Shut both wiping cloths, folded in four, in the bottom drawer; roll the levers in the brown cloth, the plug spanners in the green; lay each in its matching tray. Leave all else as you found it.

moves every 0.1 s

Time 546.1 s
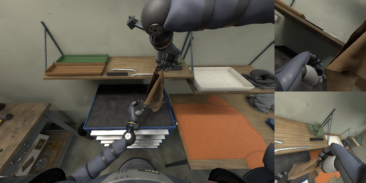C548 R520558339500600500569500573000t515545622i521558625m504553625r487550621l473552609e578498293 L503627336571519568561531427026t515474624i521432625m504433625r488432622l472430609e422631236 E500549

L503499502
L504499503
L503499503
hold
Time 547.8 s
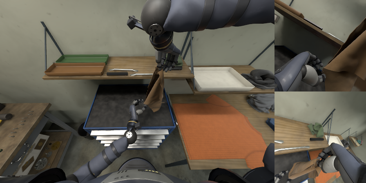C548 R520558339500600500569500573000t515545622i521558625m504553625r487550621l473552609e578498293 L504627338571519568561531427021t515471624i521435626m504436625r488435622l472433609e424631237 E500549

Lt500496500i500505500m500505500r500506500l500505500
Lt500496500i500505500m500505500r500506500l500505500
Li500505500m500505500r500506500l500505500
Lt500496500i500506500m500505500r500506499l500505500
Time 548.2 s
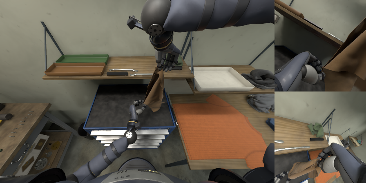C548 R520558339500600500569500573000t515545622i521558625m504553625r487550621l473552609e578498293 L504627338571519568561531427010t515467624i521441626m504442625r488443622l472439609e424631237 E500549

Lt500496500i500506500m500505500r500506499l500505500
Lt500496500i500506500m500505500r500506500l501505500
Lt500496500i500506500m500506500l501506500
Lt500496500i500506499m500506500r500505500l500506500
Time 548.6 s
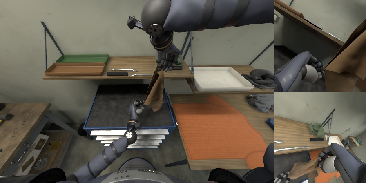C548 R520558339500600500569500573000t515545622i521558625m504553625r487550621l473552609e578498293 L504627338571519568561531427000t515463624i521448626m504448626r488449622l473446609e424631237 E500549

Lt500495500i500506498m500506499r500504500l500505500
Lt500494500l500504500
Lt500493500
Lt501492499m500501500
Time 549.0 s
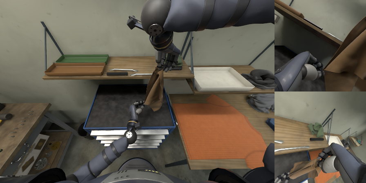C548 R520558339500600500569500573000t515545622i521558625m504553625r487550621l473552609e578498293 L504627338571519568561531427000t514461626i522449626m504453625r488453622l472451609e424631237 E500549

Lt501494498i499502499
Lt501490496i499505498m500502499
Lt502486495i498508497m501503498
hold
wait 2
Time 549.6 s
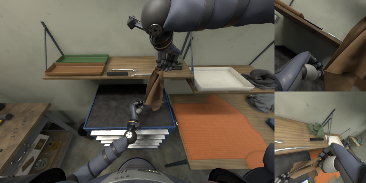C548 R520558339500600500569500573000t515545622i521558625m504553625r487550621l473552609e578498293 L504627338571519568561531427000t513459625i521448626m505453625r488453622l472451609e424631237 E500549

hold
hold
hold
hold
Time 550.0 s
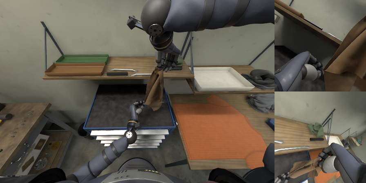C548 R520558339500600500569500573000t515545622i521558625m504553625r487550621l473552609e578498293 L504627338571519568561531427000t513459625i521448626m505453625r488453622l472451609e424631237 E500549

hold
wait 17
L496498500500500501500
R499501500500499500500 L492496500501500502500t503483494i499511496m500504499
R498502500 L487495500501500503500t503481492i499512495m500504498
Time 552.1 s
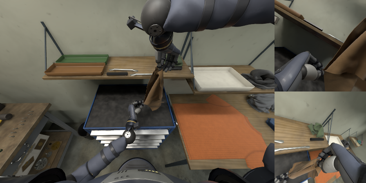C548 R520558339500600500568500573000t515545622i521558625m504553625r487550621l473552609e578498294 L502626338570520568561533428000t513459625i520448626m504454625r488453622l472451609e422631237 E500549

R498503500500499500500 L484493501501501503500
R498504500500499500500 L481491502501501504500t503480492
R499504500500498500500 L480490502501501505500
R499504500 L480490502501501505500
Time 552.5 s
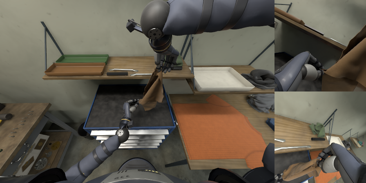C548 R520560339500600500566500575000t515545622i521558625m504553625r487550621l473552609e578499294 L494622338570524567557538427000t514458625i520447626m504454625r488453622l472451609e415629237 E500549

R500504499500499500500 L481490501501501504500e478493503
R499503499500498500500 L481491501501501504500e479492504
R499502499 L482492502501500504500e481492503
R499502500 L486494501501500503500
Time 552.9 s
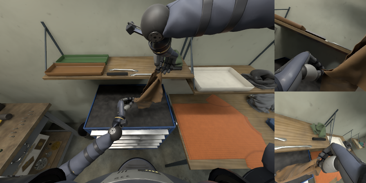C548 R519561339500600500565500576000t515545622i521558625m504553625r487550621l473552609e578499294 L486619339569527567554542427000t514458625i520447626m504454625r488453622l472451609e406626238 E500549

R500502500 L490495500501501502500
R500501500500499500500 L495498500
hold
L500500500
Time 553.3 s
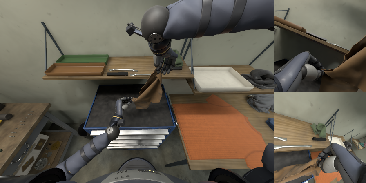C548 R519562339500600500564500577000t515545622i521558625m504553625r487550621l473552609e578500295 L484618339569528567553543427000t514458625i520447626m504454625r488453622l472451609e403625238 E500549

hold
hold
hold
hold
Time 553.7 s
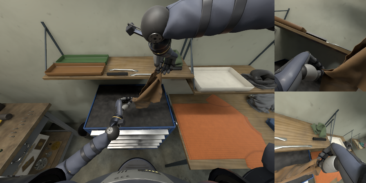C548 R519562339500600500564500577000t515545622i521558625m504553625r487550621l473552609e578500295 L484618339569528567553543427000t514458625i520447626m504454625r488453622l472451609e403625238 E500549

hold
hold
hold
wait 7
L499500500
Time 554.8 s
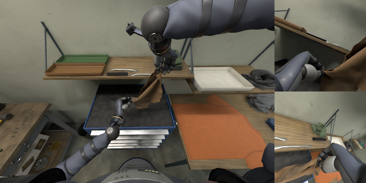C548 R519561339500600500564500577000t515545622i521558625m504553625r487550621l473552609e578500295 L484618339569528567553543427000t514458625i520447626m504454625r488453622l472451609e403625238 E500549

L498501500t503484494i500511496
L498503500t502487495i500510497m500503499
L498504500t502488496i500509497m500502499
L498505500t502489496i499508497
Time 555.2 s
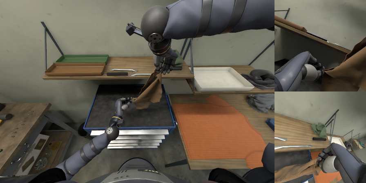C548 R519561339500600500564500577000t515545622i521558625m504553625r487550621l473552609e578500295 L483619339569528567553543427000t514459625i522448626m504454625r488453622l472451609e403625237 E500549

L497505500t501490497
L497504500
L497504500i499506498m500501500
L498505500i499505498
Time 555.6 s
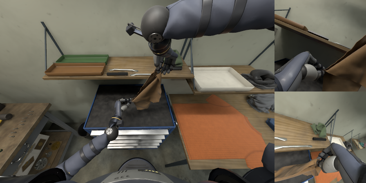C548 R519561339500600500564500577000t515545622i521558625m504553625r487550621l473552609e578500295 L482621339569528567553543427000t514460625i522449626m504454625r488453622l472451609e402625237 E500549

L498504500t501490497
L498503500
L498503500
hold
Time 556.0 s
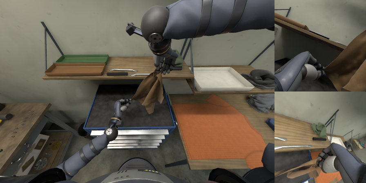C548 R519562339500600500564500577000t515545622i521558625m504553625r487550621l473552609e578500295 L481623339569528567553543427000t514460625i522449626m504454625r488453622l472451609e402625236 E500549

hold
hold
hold
Lt501491497
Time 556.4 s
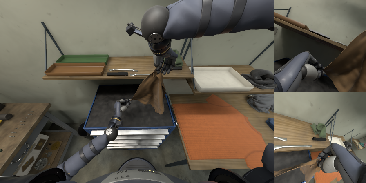C548 R519562339500600500564500577000t515545622i521558625m504553625r487550621l473552609e578500295 L481623339569528567553543427000t514460625i522449626m504454625r488453622l472451609e402625236 E500549

hold
hold
hold
hold
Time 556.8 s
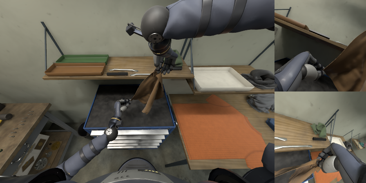C548 R519562339500600500564500577000t515545622i521558625m504553625r487550621l473552609e578500295 L481623339569528567553543427000t514460625i522449626m504454625r488453622l472451609e402625236 E500549

hold
hold
hold
hold
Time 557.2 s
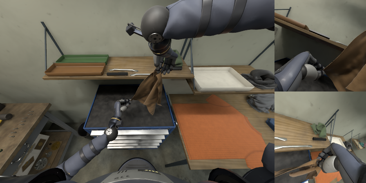C548 R519562339500600500564500577000t515545622i521558625m504553625r487550621l473552609e578500295 L481623339569528567553543427000t514460625i522449626m504454625r488453622l472451609e402625236 E500549

hold
hold
hold
hold
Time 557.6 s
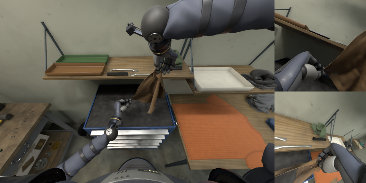C548 R519562339500600500564500577000t515545622i521558625m504553625r487550621l473552609e578500295 L481623339569528567553543427000t514460625i522449626m504454625r488453622l472451609e402625236 E500549

hold
hold
hold
hold
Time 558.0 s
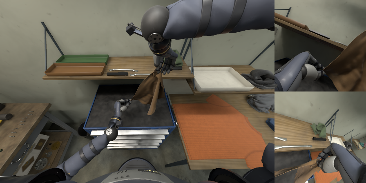C548 R519562339500600500564500577000t515545622i521558625m504553625r487550621l473552609e578500295 L481623339569528567553543427000t514460625i522449626m504454625r488453622l472451609e402625236 E500549

hold
hold
hold
hold
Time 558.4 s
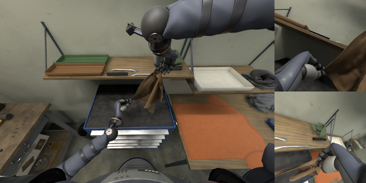C548 R519562339500600500564500577000t515545622i521558625m504553625r487550621l473552609e578500295 L481623339569528567553543427000t514460625i522449626m504454625r488453622l472451609e402625236 E500549

hold
hold
hold
hold
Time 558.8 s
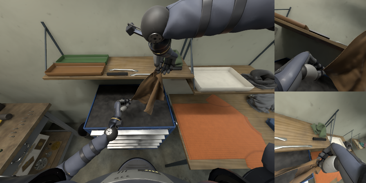C548 R519562339500600500564500577000t515545622i521558625m504553625r487550621l473552609e578500295 L481623339569528567553543427000t514460625i522449626m504454625r488453622l472451609e402625236 E500549

hold
hold
hold
hold
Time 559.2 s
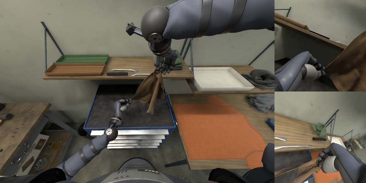C548 R519562339500600500564500577000t515545622i521558625m504553625r487550621l473552609e578500295 L481623339569528567553543427000t514460625i522449626m504454625r488453622l472451609e402625236 E500549

hold
hold
hold
hold
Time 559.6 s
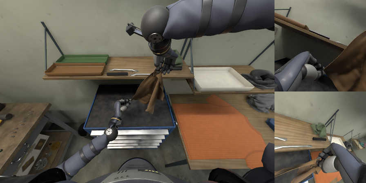C548 R519562339500600500564500577000t515545622i521558625m504553625r487550621l473552609e578500295 L481623339569528567553543427000t514460625i522449626m504454625r488453622l472451609e402625236 E500549

hold
hold
hold
hold
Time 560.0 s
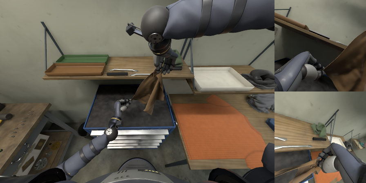C548 R519562339500600500564500577000t515545622i521558625m504553625r487550621l473552609e578500295 L481623339569528567553543427000t514460625i522449626m504454625r488453622l472451609e402625236 E500549

hold
hold
hold
hold
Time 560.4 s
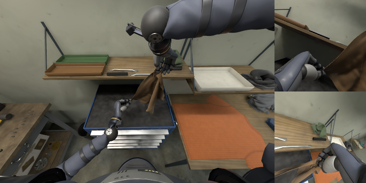C548 R519562339500600500564500577000t515545622i521558625m504553625r487550621l473552609e578500295 L481623339569528567553543427000t514460625i522449626m504454625r488453622l472451609e402625236 E500549

hold
hold
hold
hold
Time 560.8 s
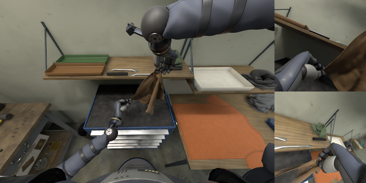C548 R519562339500600500564500577000t515545622i521558625m504553625r487550621l473552609e578500295 L481623339569528567553543427000t514460625i522449626m504454625r488453622l472451609e402625236 E500549

hold
hold
hold
hold
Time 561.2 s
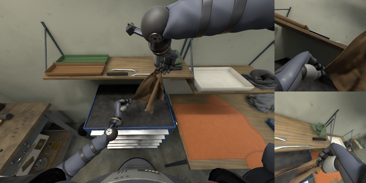C548 R519562339500600500564500577000t515545622i521558625m504553625r487550621l473552609e578500295 L481623339569528567553543427000t514460625i522449626m504454625r488453622l472451609e402625236 E500549

hold
hold
hold
hold
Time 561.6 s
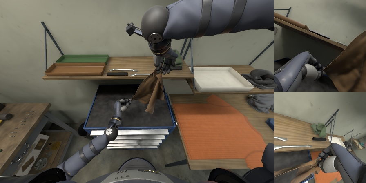C548 R519562339500600500564500577000t515545622i521558625m504553625r487550621l473552609e578500295 L481623339569528567553543427000t514460625i522449626m504454625r488453622l472451609e402625236 E500549

hold
hold
hold
hold
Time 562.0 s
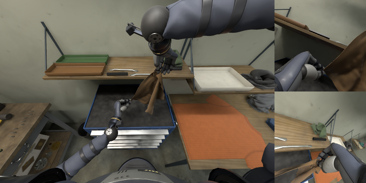C548 R519562339500600500564500577000t515545622i521558625m504553625r487550621l473552609e578500295 L481623339569528567553543427000t514460625i522449626m504454625r488453622l472451609e402625236 E500549

hold
hold
hold
hold
hold
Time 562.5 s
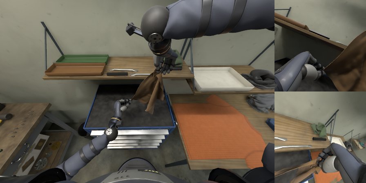C548 R519562339500600500564500577000t515545622i521558625m504553625r487550621l473552609e578500295 L481623339569528567553543427000t514460625i522449626m504454625r488453622l472451609e402625236 E500549

hold
hold
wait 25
L499500500500500501500
R501501500501499500500t502513494i500489496 L496497499500500503500t502486495i499508497m501502498
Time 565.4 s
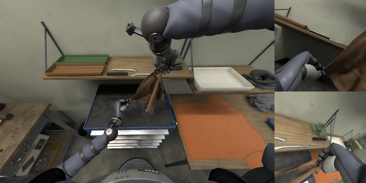C548 R519562339500600500564500577000t515545622i521558625m504553625r487550621l473552609e578500295 L481623339569528567553543427000t514460625i522449626m504454625r488453622l472451609e402624236 E500549

R501503500501498500500m501494498 L493494499501500504500t503479493i498511496m501504498
R502505499501497500500 L490491499501501506500t503476491i498512495m501505498
R502506499501497500500 L488488499501501508500m500505498
R502506499501496499500r500499500l500499500 L487486499502501510500
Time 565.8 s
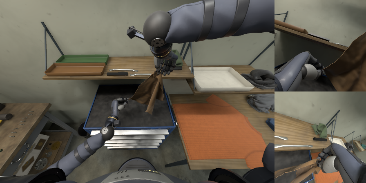C548 R520564339500600501561499579000t516545622i522557625m504553625r487550621l473552609e580500295 L477620339567533567548549427000t514457625i521447626m504454626r488453622l472451609e396621237 E500549

R502507500501495499500t501514494 L487486499502502511500i498515494e475484511
R503508499501495499500 L487485499502502512500
R503508500502495499500 L487485499502502512500
R503507500502495499500 L489486499501502511500
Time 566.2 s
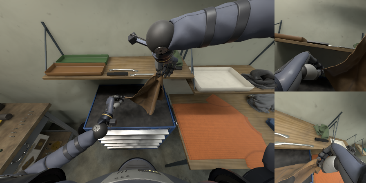C548 R521567339502600504555496583000t516545622i522557625m504553625r487549621l473551609e582502295 L471614339562542566537558428000t513457625i520447626m503454625r488453622l472451609e386614241 E500549

R503507499502496499500 L490487499500503511500
R503508499502496499500 L491487500499504511500
R503508499502495499500 L491487500499504511500
R503508499502495499500 L492487500499503511500
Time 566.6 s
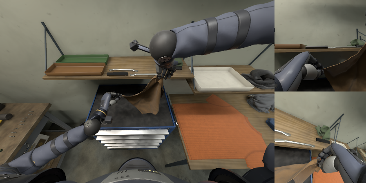C548 R522570338503600507549493587000t516545622i522557625m504553625r487549621l473551609e584503295 L466608338557553563523563426000t513457625i520447626m503454625r488453622l472451609e377605247 E500549

R503507499502496499500 L493487500500503511500
R503507499502496499500e504501498 L493487500500504511500
R503508499502495499500e504501498 L493487500499504511500
R502508498502495499500 L494487500499504511500
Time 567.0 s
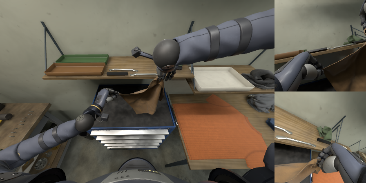C548 R523573338504599510543489590000t516545622i522557625m504553625r487549621l473551609e586504294 L463603338551562560509565425000t513457625i520447626m503454625r488453622l472451609e370595252 E500549

R503508499502496499500 L495487500499504511500
R503508500502496499500 L495488500499504511500
R502508500502495500500 L496489500499504511500
R501508499502495500500 L496489499498504510500
